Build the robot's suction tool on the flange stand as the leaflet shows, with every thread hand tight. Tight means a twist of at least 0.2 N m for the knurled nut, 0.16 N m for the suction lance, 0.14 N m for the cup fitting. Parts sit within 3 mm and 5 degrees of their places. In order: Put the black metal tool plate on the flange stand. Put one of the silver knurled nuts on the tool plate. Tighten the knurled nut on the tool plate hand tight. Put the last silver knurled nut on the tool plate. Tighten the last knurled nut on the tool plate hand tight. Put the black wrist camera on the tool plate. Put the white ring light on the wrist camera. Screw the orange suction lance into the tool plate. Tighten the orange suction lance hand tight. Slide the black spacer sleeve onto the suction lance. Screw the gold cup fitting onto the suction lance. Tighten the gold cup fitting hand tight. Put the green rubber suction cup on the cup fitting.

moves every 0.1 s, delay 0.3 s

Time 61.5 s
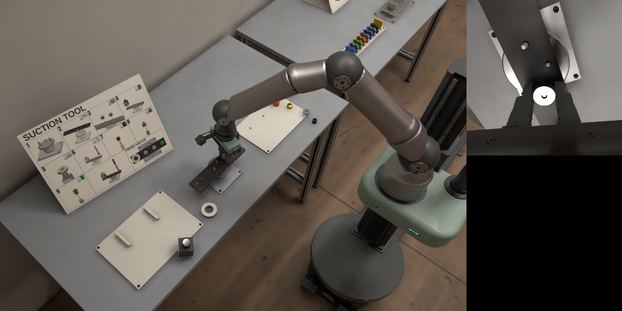C554 R498797460500600500444500583024e573688451

R500500501500515500500
R500500501
hold
hold
R500500501501501500510
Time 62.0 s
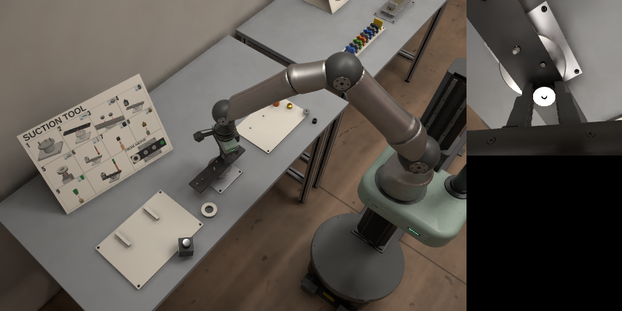C554 R498797460500600500460500592025e573688451

R500500501501501500509
hold
hold
hold
hold
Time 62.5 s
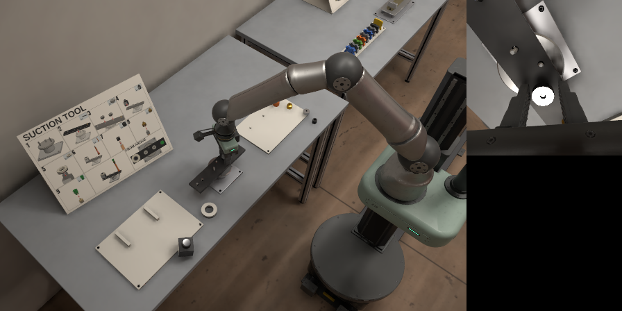C554 R498797461500600500461500592033e573688450

hold
R502488501500499500500
R506477505500497500500
R518475515499491500500
R530480525499486500516
R537487532500483500500e529480517
R540494533500482499500e528484518
R540501534500483499500e525487517
